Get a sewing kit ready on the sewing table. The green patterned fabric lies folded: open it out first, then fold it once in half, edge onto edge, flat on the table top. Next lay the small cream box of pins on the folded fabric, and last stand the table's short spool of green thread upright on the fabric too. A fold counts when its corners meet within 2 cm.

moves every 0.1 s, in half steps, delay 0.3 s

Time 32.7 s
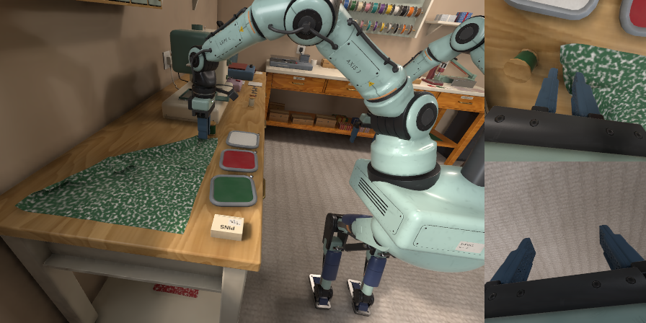C533 R653609480500600500401500511094e670494433 L475580416500600500490500400023e533491378

L472452419500454500500
L471454415500454500510
L470454417500452500500
L468454416500454500510
L469454414500454502500
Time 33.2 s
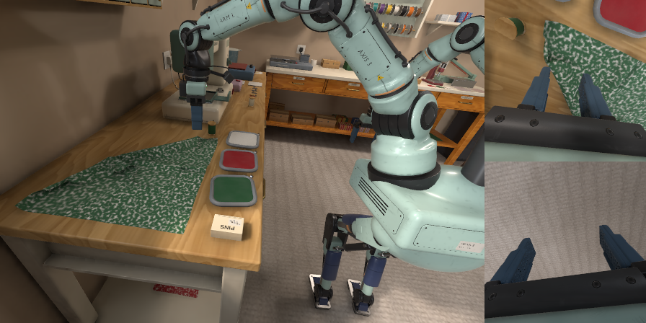C533 R653609480500600500401500511094e670494433 L470567402499600500518500402053e536487374

L471454415500454502511
L471456415500454502500
L471454415502452500510
L471456415502452500500e487522468
L471454415500454500510e483530463
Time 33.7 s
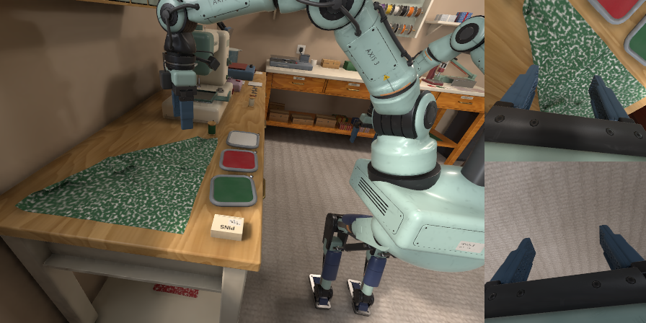C533 R653609480500600500401500511094e670494433 L464558386498600500547501412074e537486370

L471456415500454500500e479538468
L472456421500456500500e473544478
L480470444500468500500e479534491
L490486472e488520496
hold
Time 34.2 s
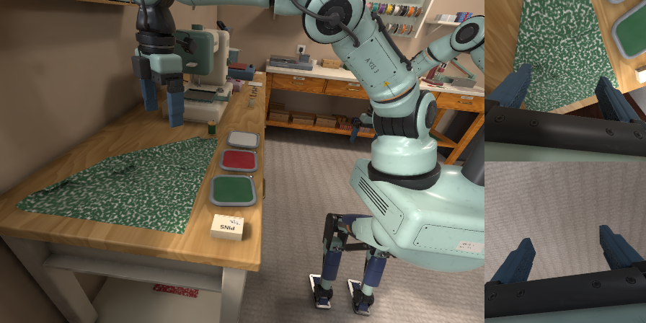C533 R653609480500600500401500511094e670494433 L458548367498600500574502433094e534491363

hold
hold
L504542503500486500478
L510586503500470500460
L516624504500458498460e508496473
L517630505500456498467
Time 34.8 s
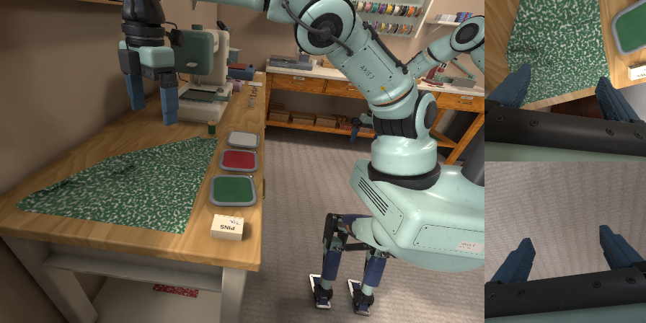C533 R653609480500600500401500511094e670494433 L456546362498600500581501441094e532495362

L517630507500456498500
L517626507500458498496
L514606504500468498500
L508580503500480498500
L502556500
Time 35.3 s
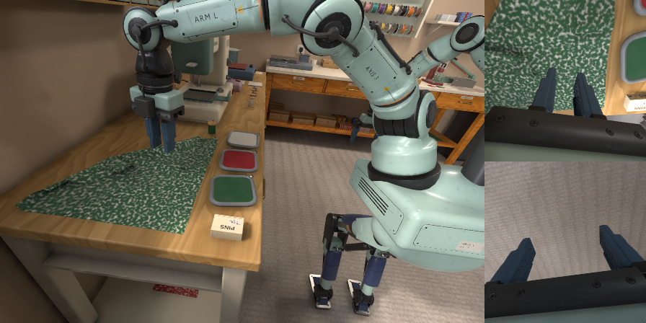C533 R653609480500600500401500511094e670494433 L459568363499600499594500465028e532495358

L502542500
L500526500
L500512500
hold
hold
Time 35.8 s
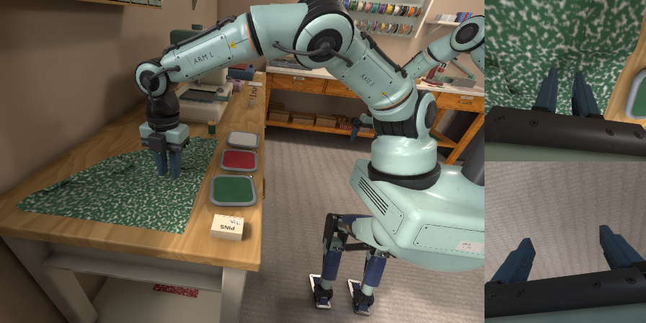C533 R653609480500600500401500511094e670494433 L460586364501600500598499480024e530501356

hold
L500502500
hold
L500504500
L500504500500500500494
L498506500
L496506501500500500496
L494506501
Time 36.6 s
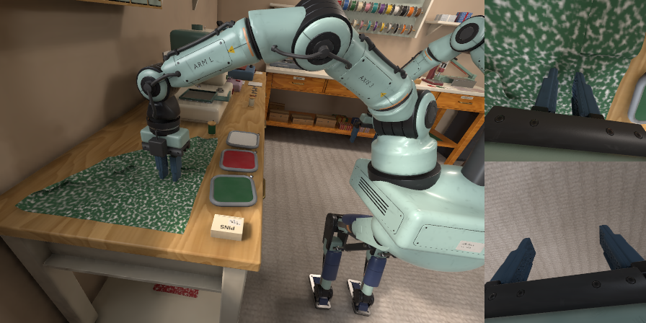C533 R653609480500600500401500511094e670494433 L460587364501600500598499479023e529501356

L494504501500500500496
L494504501
L494504501500500500497
L493504503
L491504503
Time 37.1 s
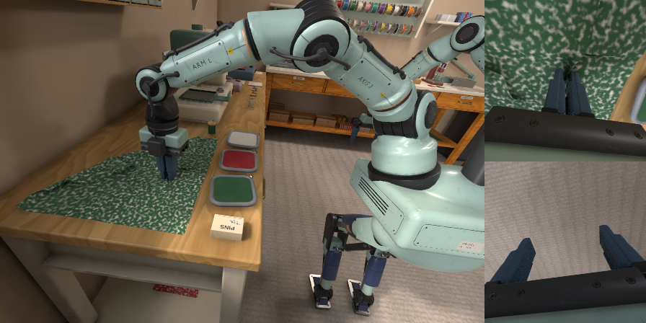C533 R653609480500600500401500511094e670494433 L459587364500600500598500479009e529502356

L491504503
L492504501
hold
hold
hold
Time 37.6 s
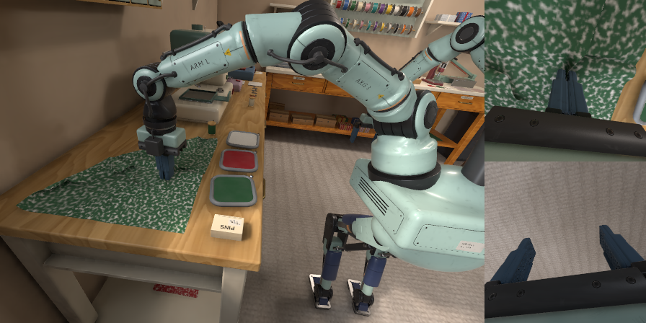C533 R653609480500600500401500511094e670494433 L458587364500600500598500479003e528504357

L498492502
L498482502e501500494
L495480503498500500495e501502492
L498486500e499504492
Le498502498
hold
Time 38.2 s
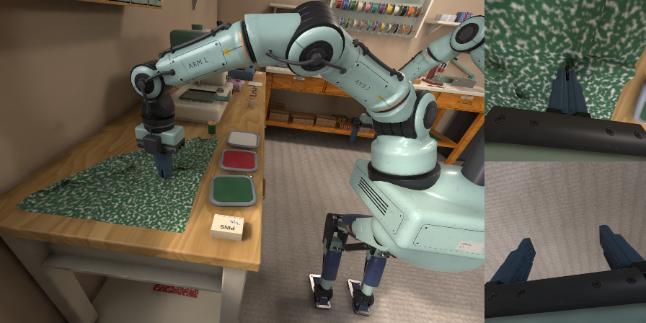C533 R653609480500600500401500511094e670494433 L457585365500600500598500479002e528504356

hold
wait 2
L497486506497514506500
L494468513494528511500
L488446523491538517500
L483434530489540517500
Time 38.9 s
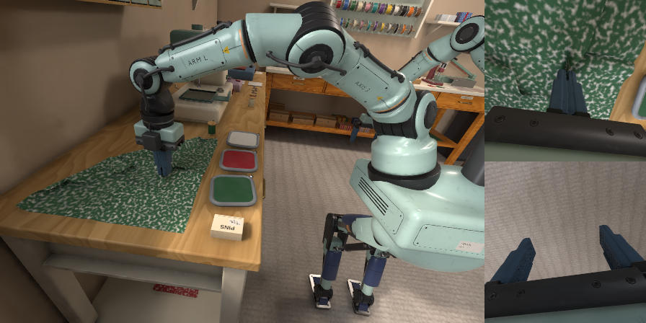C533 R653609480500600500401500511094e670494433 L457585364500600499598499479002e528504356

L476430537489540517500
L469430544487542516500
L464436551487542518500
L461440557487542518500
L458450564489542519500
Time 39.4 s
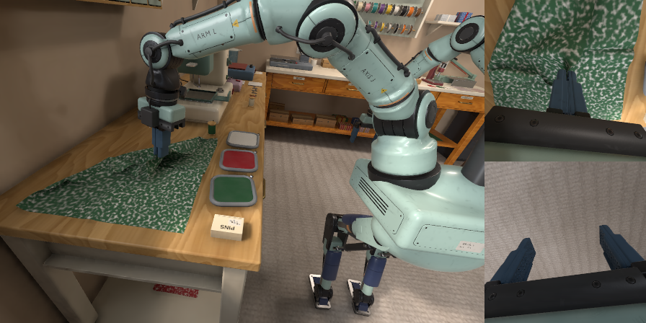C533 R653609480500600500401500511094e670494433 L454573370488599494588508454002e531496359

L455456568489542517500
L451464571489542519500
L449472571487540518500
L448482573487540518500
L448492575487540518500
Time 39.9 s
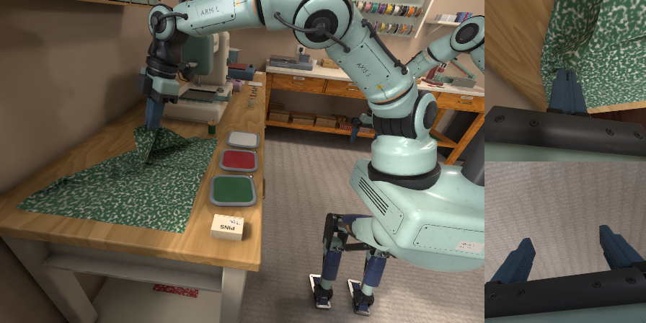C533 R653609480500600500401500511094e670494433 L445561383473596491568513428002e532493365

L448500577487542518500
L448508575489542519500
L450518573489542519500
L451526571489540519500
L453536568487540518500
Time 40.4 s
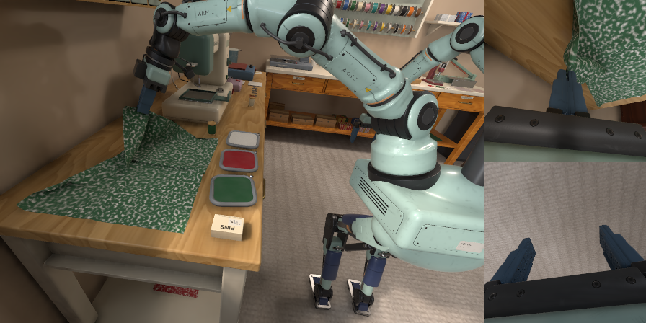C533 R653609480500600500401500511094e670494433 L434558399458590493541512410002e528498374

L456542564487540518500
L459550558487542518500
L464558553489542519500
L466570549489538517500
L469582546490532515500
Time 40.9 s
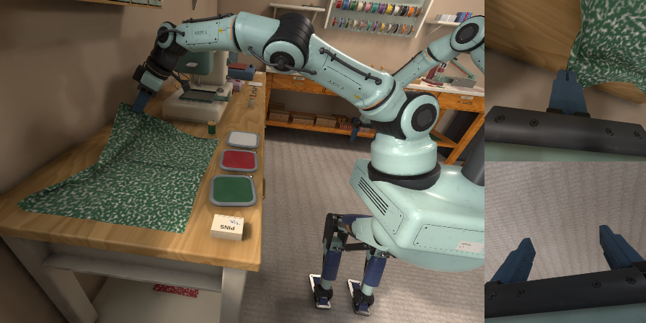C533 R653609480500600500401500511094e670494433 L423566415445583501508506401002e523510382

L476582537493522509500
L482572526497512506516
L492544513
hold
L500504500
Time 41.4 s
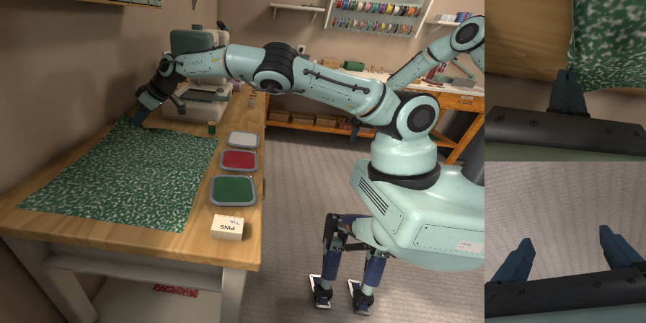C533 R653609480500600500401500511094e670494433 L417582424438578508486500401013e519524386

hold
hold
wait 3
L499474504
L502448502500500498503
L510432485499498496500
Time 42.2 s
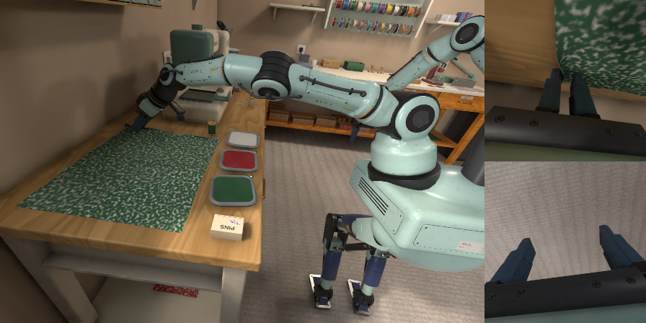C533 R653609480500600500401500511094e670494433 L416585424438578509486500401018e519526387

L523440457498498490503
L538462423496498483500
L546480398497500479504
L552494385497500477500
L555498379498500475503
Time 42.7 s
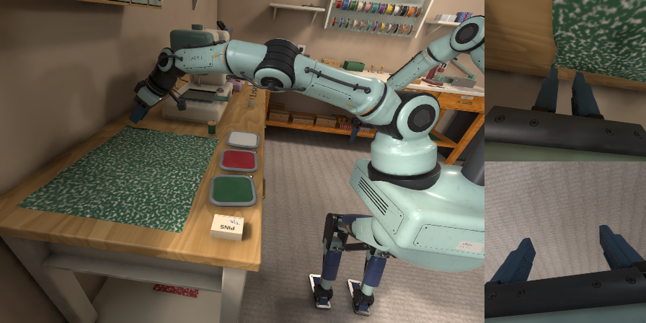C533 R653609480500600500401500511094e670494433 L419575421440580508487500401023e520520385

L557498381498498475500
L557498381498498475504e525462429
L557498381498498475500
L555498379498500475503
L555498379498500475500
